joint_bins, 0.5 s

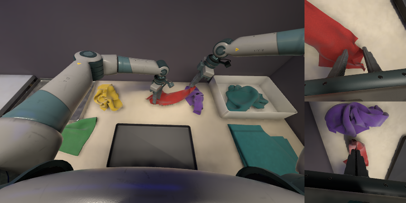R joints 107 45 -126 101 -74 52 -33, 621 -239 163, 5 25 -97, -98 18 0, 2. L joints 79 8 -103 80 86 -79 -50, 584 -16 39, -11 7 -99, -82 55 13, 45. Torso joints 768. Base. Camera 129 0 681, 56 2 -83, 3 -100 0

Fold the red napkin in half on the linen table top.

128 128 128 128 128 128 128 11 125 127 127 125 126 130 127 90 128 128 128 128
